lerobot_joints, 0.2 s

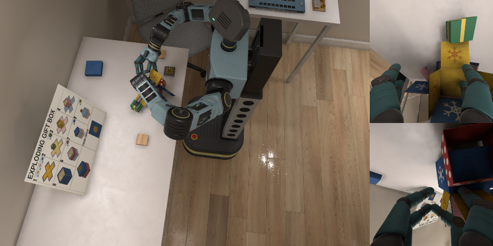R joints 52 31 -55 124 52 -71 -72, 451 49 919, 40 64 -66, -85 53 -1, 45, tips 19 -2 129, 19 59 131, -19 6 128, -19 -7 129. L joints -37 136 36 122 -48 59 15, 374 159 891, -13 -21 -97, 85 -52 0, 112, tips 19 66 131, 19 -66 131, -19 -66 131, -19 66 131. Torso joints 586. Base. Camera 171 764 2118, 2 -37 -93, -99 -12 2
{"right_j1.pos": 51.9, "right_j2.pos": 30.5, "right_j3.pos": -54.9, "right_j4.pos": 123.8, "right_j5.pos": 52.1, "right_j6.pos": -70.6, "right_j7.pos": -72.2, "right_grip.pos": 40, "right_thumb_x.pos": 18.9, "right_thumb_y.pos": -2.3, "right_thumb_z.pos": 128.9, "right_index_x.pos": 18.6, "right_index_y.pos": 58.6, "right_index_z.pos": 130.6, "right_middle_x.pos": -18.6, "right_middle_y.pos": 6.0, "right_middle_z.pos": 128.5, "right_ring_x.pos": -18.6, "right_ring_y.pos": -6.6, "right_ring_z.pos": 128.9, "left_j1.pos": -36.9, "left_j2.pos": 135.7, "left_j3.pos": 36.0, "left_j4.pos": 121.8, "left_j5.pos": -48.1, "left_j6.pos": 59.4, "left_j7.pos": 14.8, "left_grip.pos": 100, "left_thumb_x.pos": 18.7, "left_thumb_y.pos": 66.0, "left_thumb_z.pos": 131.3, "left_index_x.pos": 18.6, "left_index_y.pos": -65.8, "left_index_z.pos": 130.8, "left_middle_x.pos": -18.6, "left_middle_y.pos": -65.9, "left_middle_z.pos": 130.9, "left_ring_x.pos": -18.6, "left_ring_y.pos": 66.2, "left_ring_z.pos": 130.7, "t1.pos": 585.8, "forward.pos": 0.0, "left.pos": 0.0, "turn_left.pos": 0.0}

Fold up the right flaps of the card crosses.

{"right_j1.pos": 51.9, "right_j2.pos": 30.4, "right_j3.pos": -55.0, "right_j4.pos": 123.8, "right_j5.pos": 51.9, "right_j6.pos": -70.7, "right_j7.pos": -72.0, "right_grip.pos": 41, "right_thumb_x.pos": 18.9, "right_thumb_y.pos": -2.2, "right_thumb_z.pos": 129.0, "right_index_x.pos": 18.6, "right_index_y.pos": 59.6, "right_index_z.pos": 130.6, "right_middle_x.pos": -18.6, "right_middle_y.pos": 1.5, "right_middle_z.pos": 126.4, "right_ring_x.pos": -18.6, "right_ring_y.pos": -1.6, "right_ring_z.pos": 127.2, "left_j1.pos": -37.1, "left_j2.pos": 135.9, "left_j3.pos": 35.9, "left_j4.pos": 121.8, "left_j5.pos": -48.2, "left_j6.pos": 59.3, "left_j7.pos": 14.8, "left_grip.pos": 100, "left_thumb_x.pos": 18.0, "left_thumb_y.pos": 66.1, "left_thumb_z.pos": 131.3, "left_index_x.pos": 18.6, "left_index_y.pos": -65.8, "left_index_z.pos": 130.8, "left_middle_x.pos": -18.6, "left_middle_y.pos": -65.9, "left_middle_z.pos": 131.0, "left_ring_x.pos": -18.6, "left_ring_y.pos": 63.7, "left_ring_z.pos": 131.5, "t1.pos": 585.7, "forward.pos": -0.1, "left.pos": -0.1, "turn_left.pos": 0.0}
